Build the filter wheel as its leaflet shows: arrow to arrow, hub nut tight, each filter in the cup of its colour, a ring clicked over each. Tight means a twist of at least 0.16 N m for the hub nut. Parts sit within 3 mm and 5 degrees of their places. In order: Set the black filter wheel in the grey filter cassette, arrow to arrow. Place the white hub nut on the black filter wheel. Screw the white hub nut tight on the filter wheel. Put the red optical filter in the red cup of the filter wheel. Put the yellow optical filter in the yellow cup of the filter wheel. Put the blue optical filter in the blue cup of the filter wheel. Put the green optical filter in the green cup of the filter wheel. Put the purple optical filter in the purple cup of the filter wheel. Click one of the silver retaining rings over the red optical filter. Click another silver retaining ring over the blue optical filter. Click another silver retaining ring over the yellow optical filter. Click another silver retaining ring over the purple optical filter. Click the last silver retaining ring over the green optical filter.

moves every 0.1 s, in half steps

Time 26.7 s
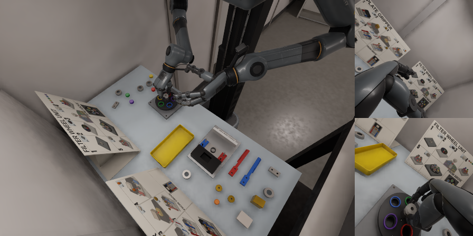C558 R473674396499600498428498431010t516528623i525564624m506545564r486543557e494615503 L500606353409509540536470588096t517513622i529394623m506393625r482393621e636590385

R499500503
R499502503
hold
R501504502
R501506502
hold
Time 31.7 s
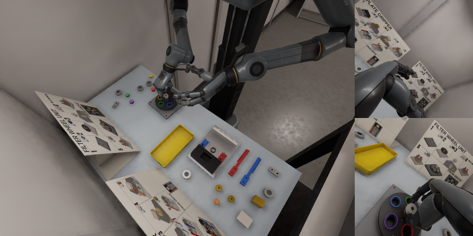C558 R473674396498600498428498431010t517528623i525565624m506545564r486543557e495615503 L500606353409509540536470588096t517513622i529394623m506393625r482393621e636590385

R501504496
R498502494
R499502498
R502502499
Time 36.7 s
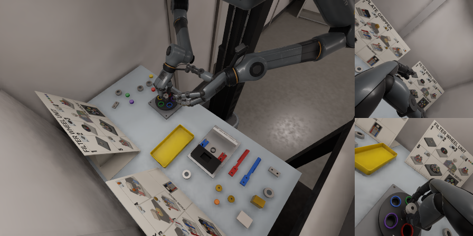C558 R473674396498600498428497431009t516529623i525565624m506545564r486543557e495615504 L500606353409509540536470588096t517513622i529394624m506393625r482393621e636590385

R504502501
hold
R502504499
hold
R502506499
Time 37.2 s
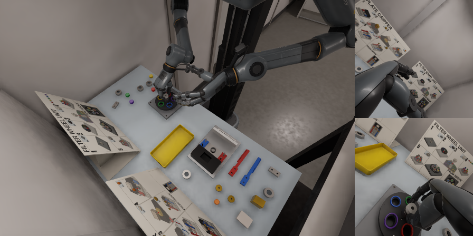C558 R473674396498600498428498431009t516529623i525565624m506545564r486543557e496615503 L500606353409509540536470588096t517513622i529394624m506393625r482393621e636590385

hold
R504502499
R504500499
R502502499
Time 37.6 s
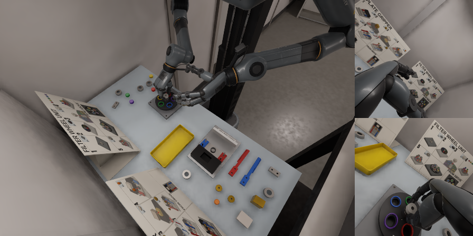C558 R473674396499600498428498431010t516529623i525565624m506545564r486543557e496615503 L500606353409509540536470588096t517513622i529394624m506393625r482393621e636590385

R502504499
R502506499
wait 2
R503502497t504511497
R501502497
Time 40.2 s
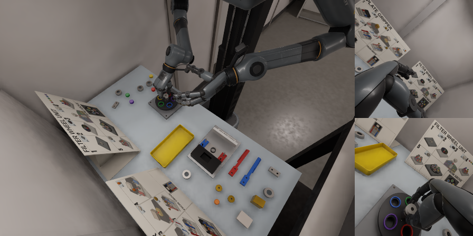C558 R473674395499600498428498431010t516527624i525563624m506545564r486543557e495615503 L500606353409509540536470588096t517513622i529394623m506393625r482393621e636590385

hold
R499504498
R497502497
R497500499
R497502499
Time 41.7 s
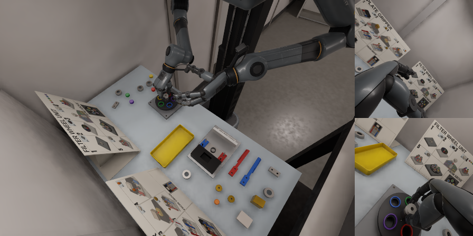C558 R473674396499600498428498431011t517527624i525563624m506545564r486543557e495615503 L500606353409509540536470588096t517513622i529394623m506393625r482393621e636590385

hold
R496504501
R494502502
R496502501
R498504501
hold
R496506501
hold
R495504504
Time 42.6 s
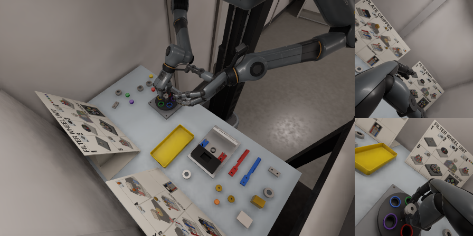C558 R473674396499600498428498431011t517527624i525563624m506545564r486543557e495615503 L500606353409509540536470588096t517513622i529394623m506393625r482393621e636590385

R494502502
Rt502515496i499491497
R496502501
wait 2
R498500501t501508498i500494498
R496502499t500501500i500499500
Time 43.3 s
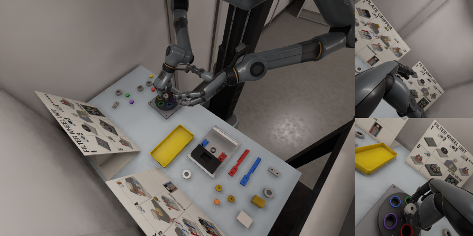C558 R473674396499600498428498431010t517528624i525564624m506545564r486543557e496615503 L500606353409509540536470588096t517513622i529394623m506393625r482393621e636590385

Rt500499500i500501500
Rt500499500
R496502501t500499500i500502500
Rt500498500i500503500
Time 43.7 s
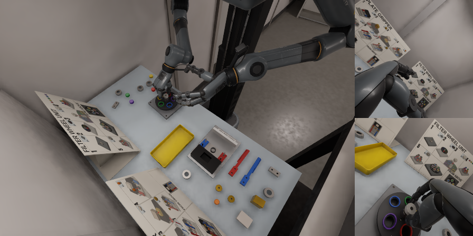C558 R472674396499600498428498431014t517525624i525566624m506545564r486543557e495615503 L500606353409509540536470588096t517513622i529394623m506393625r482393621e636590385

Rt500496500i500504500
Ri500502500
Rt500497500i500501500m500500502r500499502
Rt500499500i500501501m500499506r500499505
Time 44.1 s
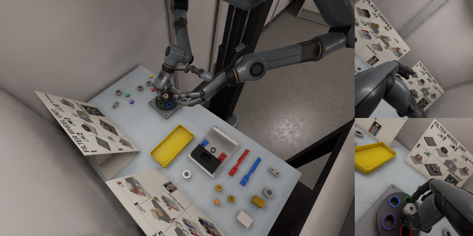C558 R472674396499600498428498431019t517521624i526569624m506545564r486543557e495615503 L500606353409509540536470588096t517513622i529394623m506393625r482393621e636590385

Ri500502501m500500506r500497506
Rm500500506r500498506
R510500503i500501500m500500506r500499505
R534500507r500500504
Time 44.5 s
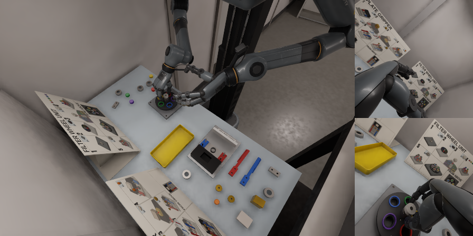C558 R473674396499600498428498431020t517521624i526571625m506544571r487540564e496615504 L500606352409509540536470588096t517513622i529394623m506393625r482393621e636590385

R539500509
R507500513
R475500519m500500501
R463500532i499494499
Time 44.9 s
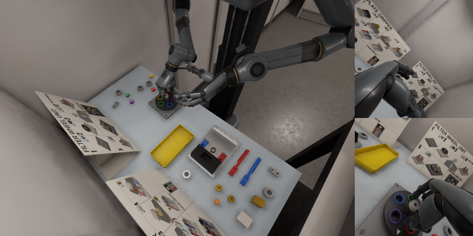C558 R475674398499600498428497431023t517521624i526576626m506544574r487540566e497615506 L500606352409509540536470588096t517513622i529394623m506393625r482393621e636590385

R462502524i499492499
R456502484
R464498451i500498500e474502450
R499498456i500501500e488504462
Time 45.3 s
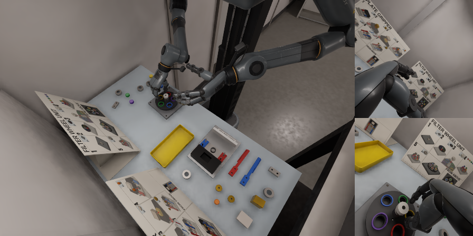C558 R467674396499600498428498431019t517521624i526569625m506544575r487540566e493615503 L500606353409509540536470588096t517513622i529394623m506393625r482393621e636590385

R530500470i500502500
R540500469
R543498478t507504500
R548498515t510510500 L504500499
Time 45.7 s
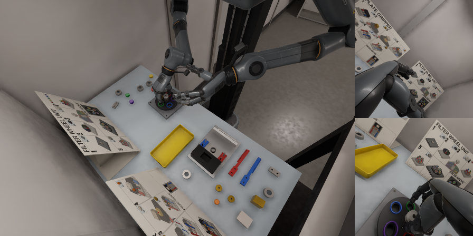C558 R473674391499600498428498431026t514515624i526571625m506544575r487540566e495616498 L500606353409509540536470588096t517513622i529394623m506393625r482393621e636590385

R537500544t507510499
R501500540t501503500
R468500530t498500500 L497498503
R458502536e480490526
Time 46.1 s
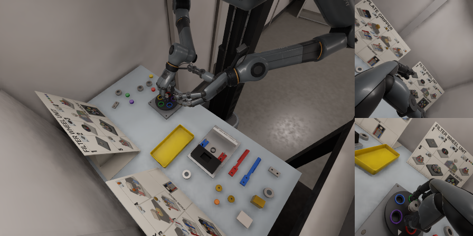C558 R476674398499600498428497430020t518523624i526576626m506544575r487540566e497615506 L501606352409509540536470588096t517513622i529394623m506393625r482393621e636590385

R460504525t498498500e479490518
R456502484i499493499e475498477 L497500503
R464498451t500499500i500498500 L501500502
R501500455 L503502497
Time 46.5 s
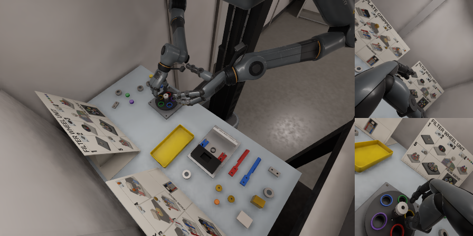C558 R467674396499600498428498431019t517522624i526570625m506544575r487540566e492615503 L500606353409509540536470588096t517513622i529394623m506393625r482393621e636590385

R530500470i500501500
R541498471
R543498478t508503500
R551498511t510508500 L503500497
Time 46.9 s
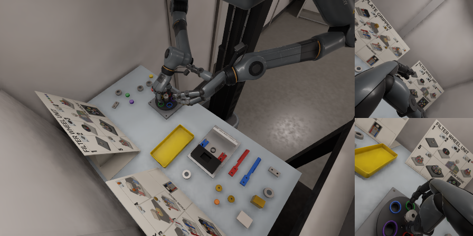C558 R473674392499600498428498431026t513515624i526571625m506544575r487540566e495616499 L500606354409509540536470588096t517513622i529394623m506393625r482393621e636590385

R538502542t507510499
R501502540t501503500
R469500532t499500500e482492526
R460500536t498498500
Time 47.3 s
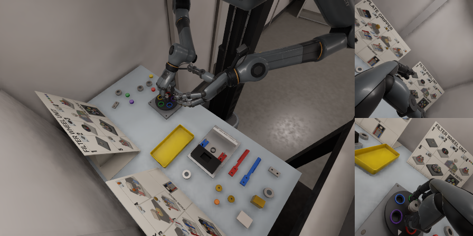C558 R476674398499600498428497430021t518523623i526576625m506544575r487540566e496615506 L501606352409509540536470588096t517513622i529394623m506393625r482393621e636590385

R460502525
R456502484i499493499 L497498503
R466500451i500498500
R503500454 L502502495
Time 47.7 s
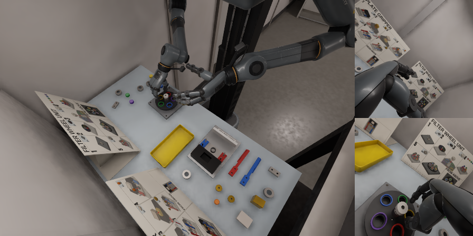C558 R467674396499600498428498431019t517521623i526570625m506544575r487540566e493615503 L500606353409509540536470588096t517513622i529394623m506393625r482393621e636590385

R530500470i500501500
R538498469
R543498478t508504501
R552496513t511509501e518502519 L504500499
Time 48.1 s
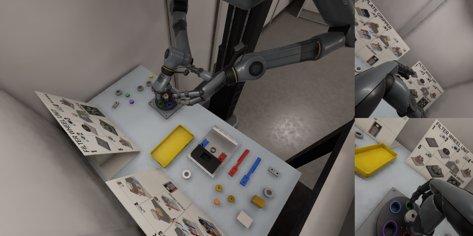C558 R473674392499600498428498431026t513515623i526571625m506544575r487540566e495616499 L499606353409509540536470588096t517513622i529394623m506393625r482393621e636590384

R540500541t507510500
R501502538t501503500
R470500530t498500500
R460502536i500499500
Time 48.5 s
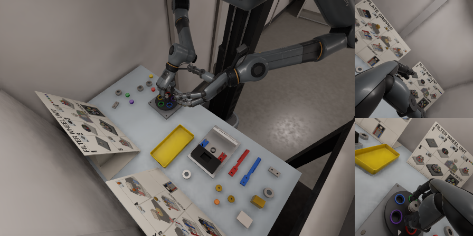C558 R476674397499600498428497430020t519523624i526576625m506544575r487540566e496615506 L501606352409509540536470588096t517513622i529394623m506393625r482393621e636590385

R461504527t498498500
R456502484i499494500 L497498503
R464498451i500498500
R501498455 L502502495
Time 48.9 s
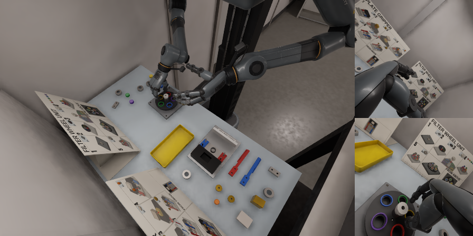C558 R467674396499600498428498431019t517522624i526570625m506544575r487540566e492615503 L500606353409509540536470588096t517513622i529394623m506393625r482393621e636590385

R530500470i500501500
R541500471t503501500e510504475
R544498480t508504500
R550498514t510509500
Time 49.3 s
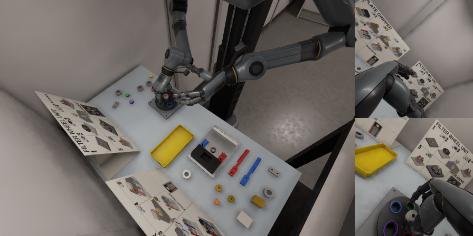C558 R473674392499600498428498431026t514515624i526571625m506544575r487540566e495615499 L500606353409509540536470588096t517513622i529394623m506393625r482393621e636590385

R536500542t507509499
R500502540t501502500
R470500530t498500500 L498498505
R460502536
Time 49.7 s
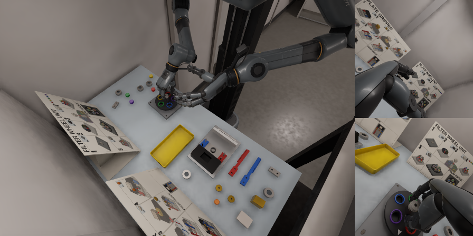C558 R476674398499600498428497430021t518523623i526576626m506544575r487540566e496615506 L500606352409509540536470588096t517513622i529394623m506393625r482393621e636590385

R460502525t498499500i499494499
R455502482i499493499e473498478
R465498451i500498500e472502451
R501500455
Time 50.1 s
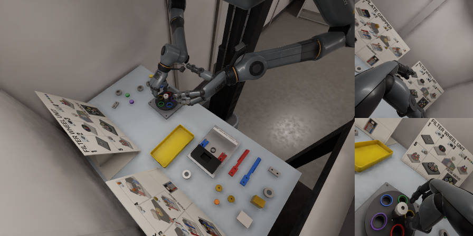C558 R467674396499600498428498431019t517522623i526570625m506544575r487540566e492614503 L500606353409509540536470588096t517513622i529394623m506393625r482393621e636590385

R530500470i500501500
R541498471t503501500
R545498477t508503501
R549498512t511508500 L505500496
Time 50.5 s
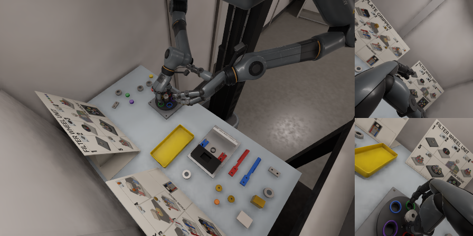C558 R473674392499600498428498431026t513515624i526571625m506544575r487540566e495616498 L499606354409509540536470588096t517513622i529394623m506393625r482393621e636590385

R536500542t508509500
R501502540t501502500
R470500530t498500500 L496500506
R460502536e480490528
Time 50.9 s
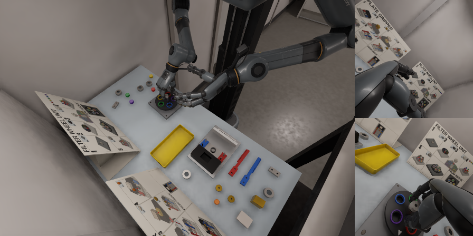C558 R476674397499600498428497430021t519523624i526575625m506544575r487540566e496615506 L501606352409509540536470588096t517513622i529394623m506393625r482393621e636590385

R470502528t498499500e482492521
R490502491i499494499 L499498503
R504498463i500498500
R508500468
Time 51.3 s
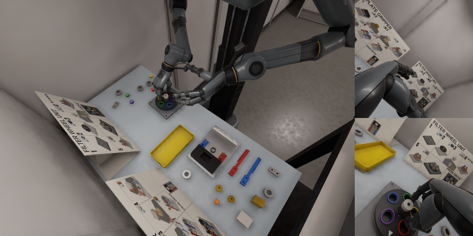C558 R472674398499600498428498431019t517522624i526570625m506544575r487540566e494615505 L500606353409509540536470588096t517513622i529394623m506393625r482393621e636590385

R504500486i500501500
hold
hold
hold
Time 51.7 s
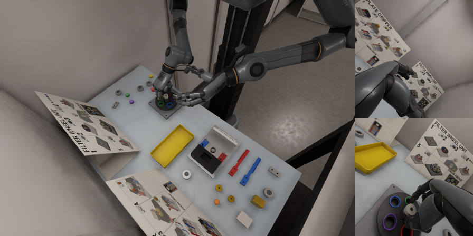C558 R472675396499600498428498431019t517522624i526571625m506544575r487540566e494615503 L500606353409509540536470588096t517513622i529394623m506393625r482393621e636590385

R475500496
R460500489
R485498486
R520498484
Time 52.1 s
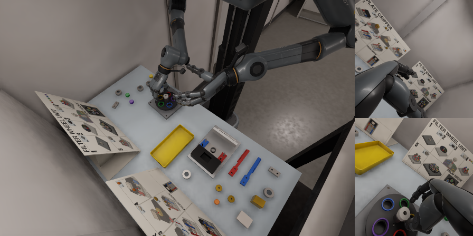C558 R468675394499600499428498431023t515518624i526571625m506544575r487540566e492615502 L500606353409509540536470588096t517513622i529394623m506393625r482393621e636590385

R536498475t502504499
R540498469t506505500
R547498500t508508500e515502507
R546500539t507510499 L504502492
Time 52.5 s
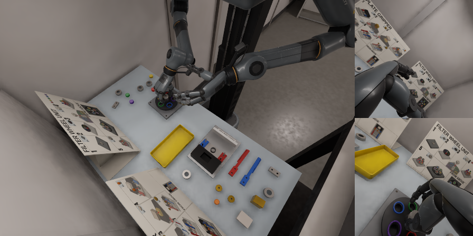C558 R476674392499600498428498431021t517520624i526571625m506544575r487540566e495616500 L500606353409509540536470588096t517513622i529394623m506393625r482393621e636590385

R512502547t501503500 L499500498
R475500532t499499500
R460500531i500499500
R459504534i499494500
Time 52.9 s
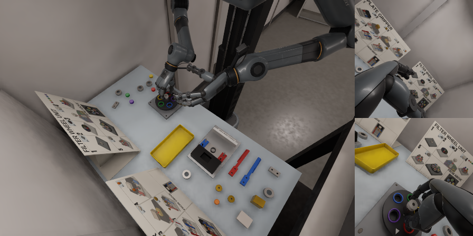C558 R474674399499600498428497430022t518523623i526578625m506544575r487540566e495615507 L500606352409509540536470588096t517513622i529394623m506393625r482393621e636590385

R457504498t499499500i499491499 L497500503
R457500456
R489498451i500499500 L503500497
R527500467500500500500i500502500e503504473
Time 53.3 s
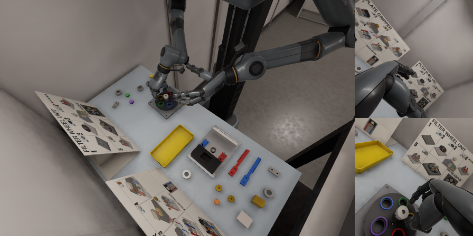C558 R467674396499600498428498431018t517522623i526569624m506544575r487540566e492615502 L500606353409509540536470588096t517513622i529394623m506393625r482393621e636590385

R539500471
R540498471t506502500i500501500
R546498503t509507500 L504500499
R544498539t507509500 L502502495
